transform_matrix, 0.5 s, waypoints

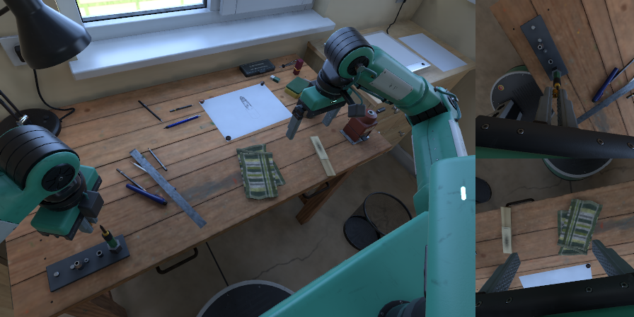R 441 -238 229, 0 0 -100, 0 100 0, 110. L 436 294 179, 0 0 -100, 81 -59 0, 9. Base. Camera 158 205 699, 46 -39 -80, -48 -87 14
right matrix: -1.000 0.000 -0.002 0.441 0.000 1.000 -0.001 -0.238 0.002 -0.001 -1.000 0.229; gripper: 0.110
left matrix: 0.593 0.805 0.005 0.436 0.805 -0.593 0.000 0.294 0.003 0.004 -1.000 0.179; gripper: 0.009
base: 0.000 0.000 0.000

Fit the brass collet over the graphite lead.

right matrix: -1.000 0.000 -0.001 0.441 0.000 1.000 0.000 -0.238 0.001 0.000 -1.000 0.229
left matrix: 0.706 0.709 0.003 0.433 0.709 -0.706 0.001 0.278 0.003 0.002 -1.000 0.175; gripper: 0.006
base: 0.000 0.000 -0.001
